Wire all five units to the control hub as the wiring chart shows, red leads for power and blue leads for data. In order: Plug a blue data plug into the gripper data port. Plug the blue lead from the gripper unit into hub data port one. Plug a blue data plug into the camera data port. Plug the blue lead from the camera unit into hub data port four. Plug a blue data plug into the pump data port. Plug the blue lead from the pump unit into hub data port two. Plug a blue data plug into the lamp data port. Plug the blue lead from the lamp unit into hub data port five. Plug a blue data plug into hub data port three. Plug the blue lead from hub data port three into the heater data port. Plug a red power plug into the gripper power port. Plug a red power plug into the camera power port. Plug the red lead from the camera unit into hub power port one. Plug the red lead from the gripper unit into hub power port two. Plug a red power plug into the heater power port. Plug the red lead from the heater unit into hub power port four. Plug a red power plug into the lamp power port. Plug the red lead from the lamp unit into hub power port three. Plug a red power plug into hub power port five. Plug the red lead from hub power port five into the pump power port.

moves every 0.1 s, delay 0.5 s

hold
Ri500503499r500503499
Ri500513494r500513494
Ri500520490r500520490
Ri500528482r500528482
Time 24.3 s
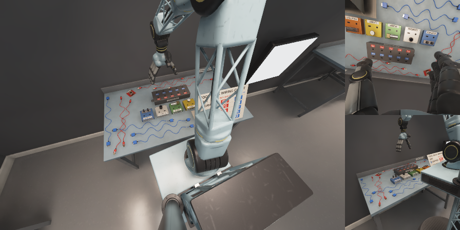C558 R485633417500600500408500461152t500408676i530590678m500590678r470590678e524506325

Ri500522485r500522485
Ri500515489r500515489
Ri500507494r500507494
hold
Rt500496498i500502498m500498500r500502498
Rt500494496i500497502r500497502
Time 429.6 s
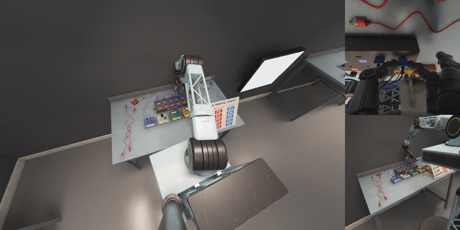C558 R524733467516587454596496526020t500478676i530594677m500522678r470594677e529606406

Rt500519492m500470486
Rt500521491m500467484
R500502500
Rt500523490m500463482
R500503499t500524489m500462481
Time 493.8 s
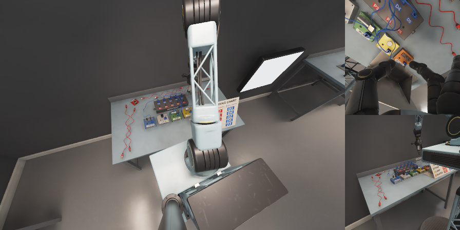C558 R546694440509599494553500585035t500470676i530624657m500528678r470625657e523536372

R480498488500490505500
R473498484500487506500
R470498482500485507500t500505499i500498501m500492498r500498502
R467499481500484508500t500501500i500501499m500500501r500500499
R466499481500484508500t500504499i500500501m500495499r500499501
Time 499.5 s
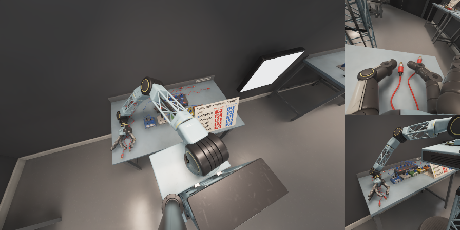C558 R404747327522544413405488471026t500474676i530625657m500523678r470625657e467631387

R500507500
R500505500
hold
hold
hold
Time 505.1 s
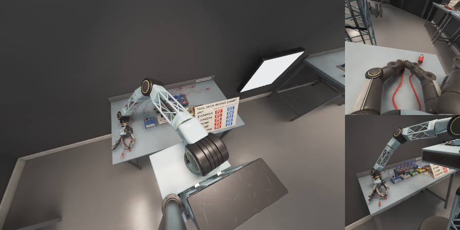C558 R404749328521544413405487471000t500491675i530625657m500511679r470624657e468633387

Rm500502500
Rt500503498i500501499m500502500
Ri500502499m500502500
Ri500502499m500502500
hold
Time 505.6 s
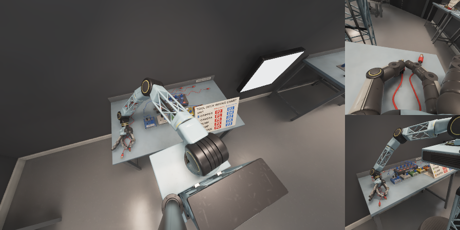C558 R404749328521544413405487471000t500495672i530624657m500516679r470624658e468633387

Ri500501499m500502500
Ri500501499
Rm500502500
hold
Rm500502500
hold
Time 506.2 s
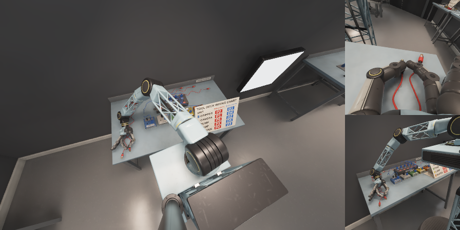C558 R404749328521544413405487471000t500498670i530626656m500520680r470624658e468633387

Rm500502500
hold
Rm500502500
hold
Rm500502500
hold
Rm500502500
Rt500504498
Rm500502500
hold
Rm500502500
hold
Rm500502499
hold
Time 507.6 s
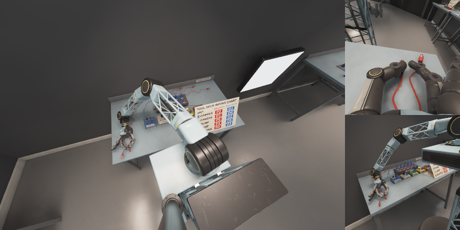C558 R404749328521544413405487471003t500500669i530626656m500526680r470624658e468633387

Rm500502499
Rm500502500
Rm500503500
Rm500503500
Rm500503500
Rm500503500
R501500500500501500500t500501499i500502498m500504500r500502498
R502500500501503500500m500504500
R504500500501506501500m500504500
R506500499502508502500i500502498m500504500
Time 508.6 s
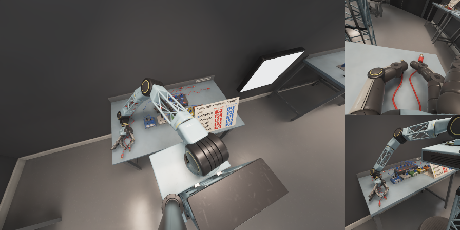C558 R404749328521544413405487471006t500502668i530626656m500531679r470624658e468633387

R508500498502511502500m500504500
R509499498503513502500i500502498m500504500
R509500499503513502500i500502498m500504500
R508500499503512502500m500504500
R507500499502511501500m500504500
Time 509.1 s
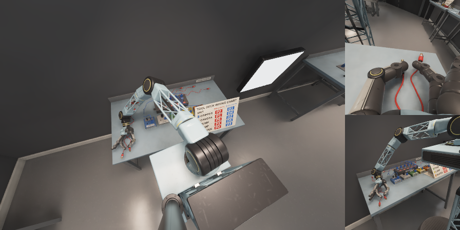C558 R405749328516545412404487476011t500503667i530626655m500537679r470624658e470632389

R506500499502509501500m500504500
R505500499501506501500m500504499
R503500499501503501500m500504499
R501500500
Rm500502500
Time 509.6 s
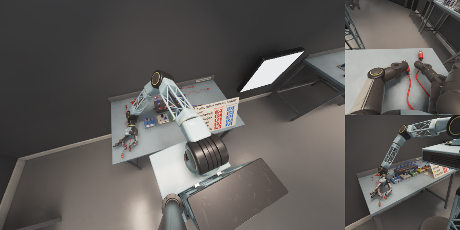C558 R409749327495550413401485497016t500503667i530629653m500542679r470624658e484626396

hold
hold
Rt500506496m500503500
hold
Rm500502500
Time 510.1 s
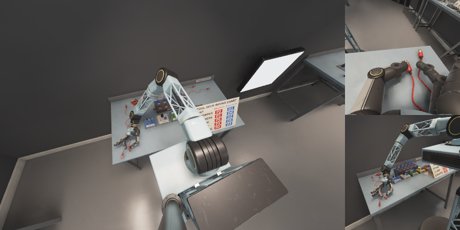C558 R410749326488551415401484504022t500503667i530629653m500548678r470624658e491625399

Rt500503498
hold
Rt500501499
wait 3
R500502500
R501504499499500500500
R501505499
R501506499500500501500
R501506499500500501500
R502507499
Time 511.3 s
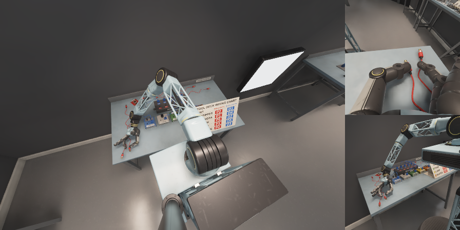C558 R410749326488551415401484504018t500509663i530629653m500550678r470624658e491625399

R502506500500499501500
R501504499
R500502499
hold
hold
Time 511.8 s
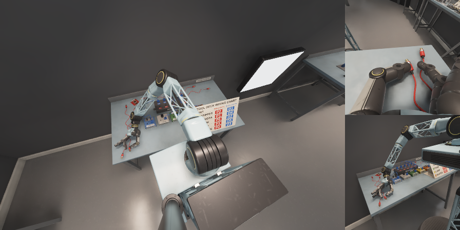C558 R410752326488550414402483504018t500509663i530629653m500550678r470624658e491628399

hold
hold
R501501500
R501502501
hold
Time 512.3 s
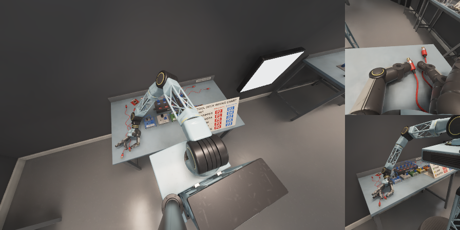C558 R411754326488550414402482503018t500509663i530629653m500550678r470624658e491630399

R500501500
R500502500
R500502500
R500502500
R500502500
R500500500
Rt500499501
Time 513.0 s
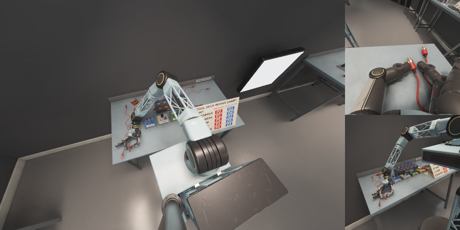C558 R411755326488550414402482503018t500509663i530629653m500550678r470624658e491630399

Rt500498502
hold
Rt500497503
hold
hold
Rt500497502
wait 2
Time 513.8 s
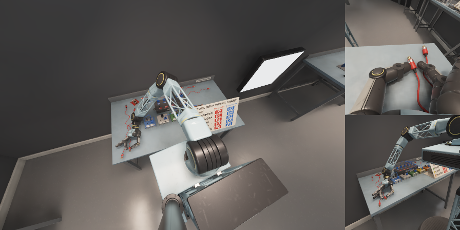C558 R411756326488550414402482503018t500509663i530629653m500550678r470624658e491631399

Rm500494500
Rt500500499m500495501
hold
Rm500496500
Rm500495500
Rt500499501m500495500
Rt500499502m500496500
Rm500496500
R501500500t500500501m500496500
Rt500500501m500496500
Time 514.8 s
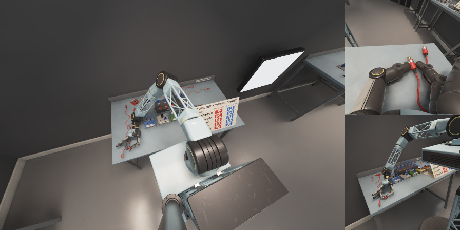C558 R411756326488550414402482503013t500509663i530629653m500545679r470624658e491631399

hold
Rt500499501
hold
Rt500498501
R500499500
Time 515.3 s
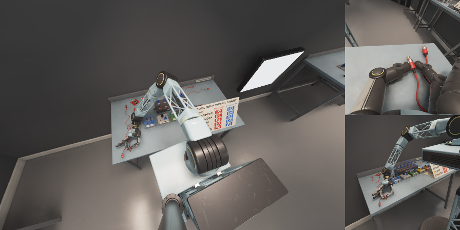C558 R411756326488550414402482503010t500509664i530629653m500542679r470624658e491631399

R500497500t500497501
R500495500
R500492500t500500499
R501489502t500502498m500497500
R502488503499500500500t500505497
R503489504t500506497m500497500
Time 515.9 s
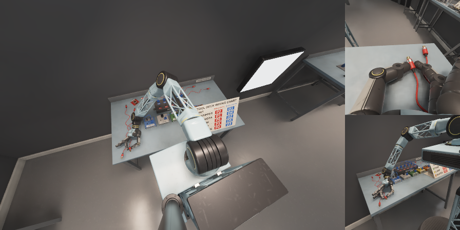C558 R411755326488550414402482503010t500508664i530629653m500541679r470624658e491631399

R502493504t500506497
hold
hold
hold
R502496502503501500500t500497501i500499501r500503497
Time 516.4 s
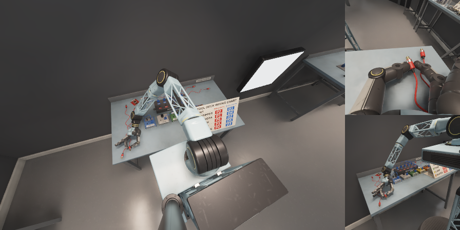C558 R412750327488549414402482504009t500508664i530629653m500540679r470624658e492627400

R503491505506502500500t500495502
R506486508509504500500t500493503
R507483510512505500500t500495503
R508480512514505500500t500498502
R508480513514505499500t500502500m500497500r500503497
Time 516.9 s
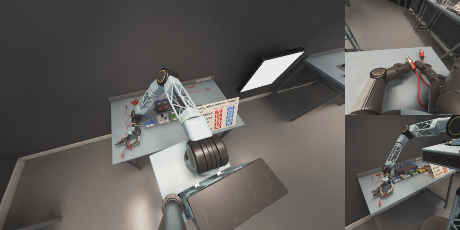C558 R412749328488549414402482504008t500511662i530629653m500542680r470624658e493626400

R508482514515505499500t500505498i500499501
R500501499499500500500t500505497m500499500
Rt500504497r500503497
Rr500503497
hold
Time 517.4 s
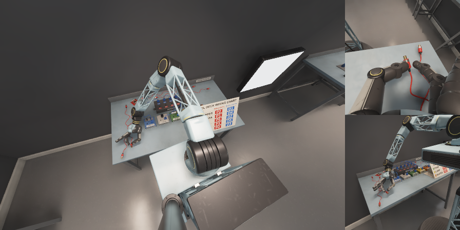C558 R415742332482564425402481507011t500504666i530628654m500538679r470624657e496607400

R501499498t500501499r500503497
Rm500505499r500503497
Rm500507500
Rm500507500r500503497
Rm500508500r500503497
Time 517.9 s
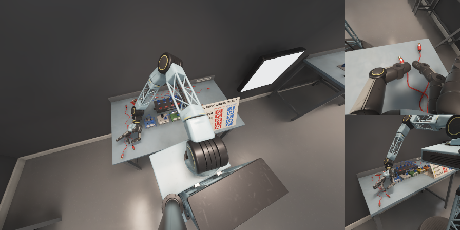C558 R416741334481567428402481509004t500509663i530627655m500536679r470625657e497602399

Rm500507500r500503497
Rm500507500
R500500500m500507499
Rm500506499
Rm500505499
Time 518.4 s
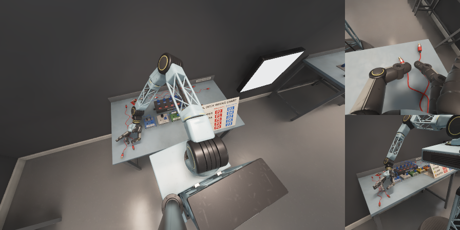C558 R415740334481567428402481509010t500510662i530627655m500543679r470626656e497602400

hold
hold
hold
R502504499498497500500t500501499i500499501r500499500
R504508499496495500500
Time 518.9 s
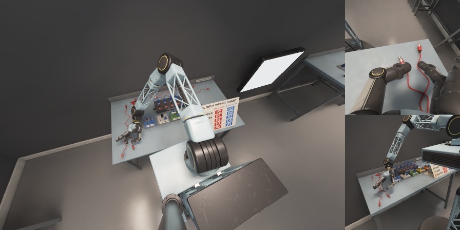C558 R415740334481567428402481509019t500510662i530627655m500552678r470628654e497602399

R505512498493493500500
R506514497492491499500r500504496
R507516496491490499500t500500499
R506516496491491499500
R506513496492492499500
R505510497494494500500
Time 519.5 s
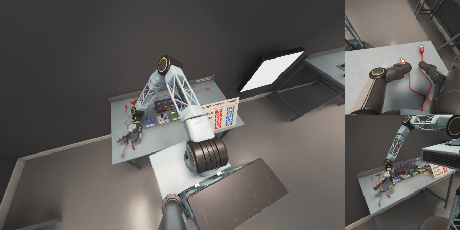C558 R417743333484564425402482505021t500510662i530627655m500555678r470623658e496605400

R503506499497496500500
R501502500r500503497
hold
hold
hold
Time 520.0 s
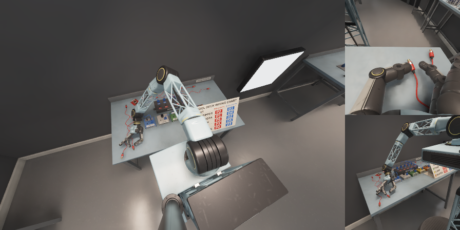C558 R420750331498552414402482492021t500510661i530626656m500555678r470625657e492621400

R499501499500501500500
R498503498499502501500
R498505497499502502500
R498506497499502502500
R497506497499503502500
R497506497499503502500
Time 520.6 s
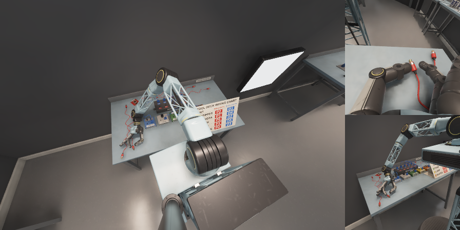C558 R421751331500550414402482490021t500511660i530626656m500555678r470625656e491624399

R498505497499503501500
R499504498499502501500
R499502499
hold
Rr500502498
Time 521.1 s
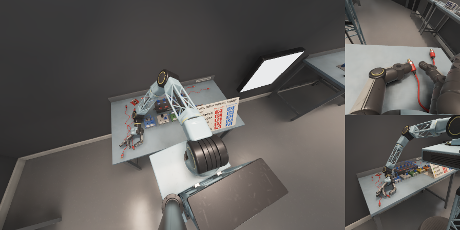C558 R419754329495549413402479494021t500511660i530626656m500555678r470625656e493629400

hold
hold
R501501500
R501502501
R501502501
R501502501
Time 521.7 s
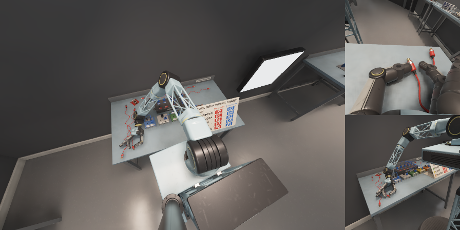C558 R418755329492548412403478497021t500511660i530626656m500555678r470625656e495631400

R501502500
R500502500
R500502500
R500500500
Rt500498503
Rt500497505
